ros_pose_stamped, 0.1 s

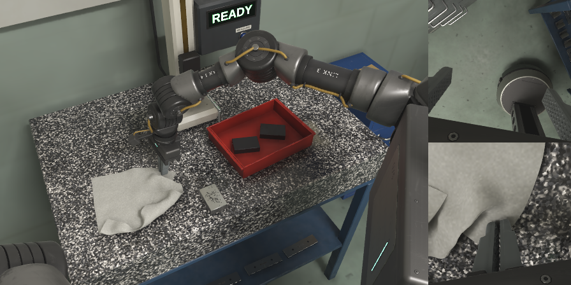R 679 -222 18, 9 11 -99, 77 -64 0, 4. L 564 386 267, 0 0 -100, 0 -100 0, 110. Camera 273 468 940, 23 -65 -72, -95 -32 -1
right_pose: {position: {x: 0.6792, y: -0.2220, z: 0.0180}, orientation: {x: -0.903, y: -0.424, z: -0.063, w: 0.032}}
right_gripper: {position: 0.0038}
left_pose: {position: {x: 0.5642, y: 0.3862, z: 0.2670}, orientation: {x: 1.000, y: 0.000, z: 0.001, w: 0.000}}
left_gripper: {position: 0.1100}

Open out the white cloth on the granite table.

right_pose: {position: {x: 0.6795, y: -0.2218, z: 0.0130}, orientation: {x: -0.903, y: -0.424, z: -0.063, w: 0.031}}
right_gripper: {position: 0.0069}
left_pose: {position: {x: 0.5646, y: 0.3864, z: 0.2669}, orientation: {x: 1.000, y: 0.000, z: 0.001, w: 0.000}}
